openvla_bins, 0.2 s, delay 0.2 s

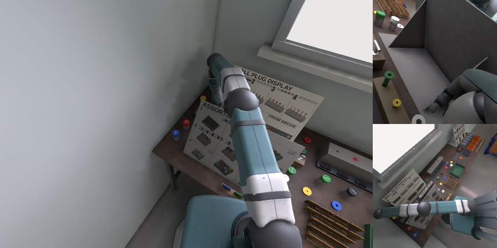R 167 -77 871, 13 59 80, -8 81 -58, 17, tips 15 24 124, 16 69 126, 6 44 74. Base. Camera 789, 0 -58 -82

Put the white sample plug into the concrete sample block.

128 128 128 128 128 128 47 128 128 128 128 128 128 128 128 128 128 128 128
